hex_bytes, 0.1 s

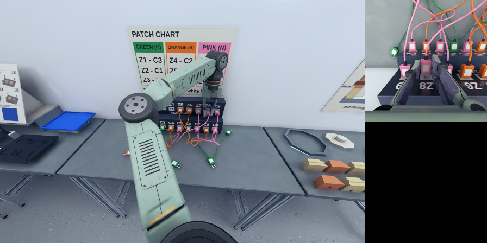R 135 358 530, 0 100 0, -100 0 9, 24. Base. Camera 1359, 0 62 78, 100 0 0

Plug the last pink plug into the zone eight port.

7C77F67FC800800800FFC800800800
